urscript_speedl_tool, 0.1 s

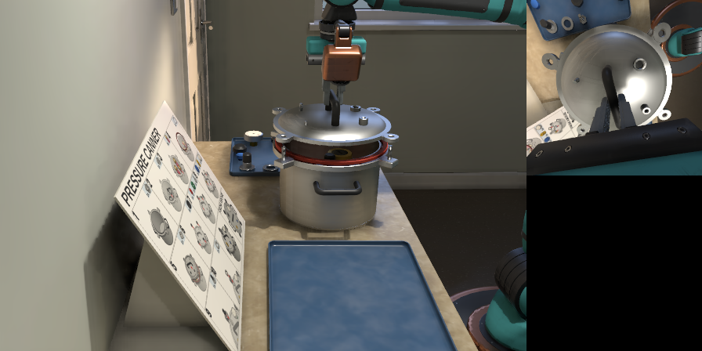R 142 330 1140, 0 100 0, 100 0 2, 16. Camera 1439, 0 40 92, 100 0 0

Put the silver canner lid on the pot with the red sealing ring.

speedl(in_tool([-0.003, 0.001, 0.046, 0.00, 0.00, 0.00]), a=5)
rq_move(254)
